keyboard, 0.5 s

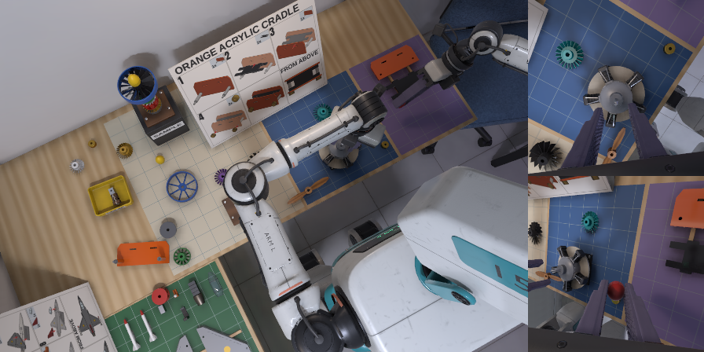R 388 997 411, -44 87 -23, 77 50 41, 25. L 222 1006 292, 0 100 1, 91 0 -41, 39. Base. Camera 1124, 0 98 19, 100 0 0

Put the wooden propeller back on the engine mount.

R> x25 L> a32 r4 s42 e12
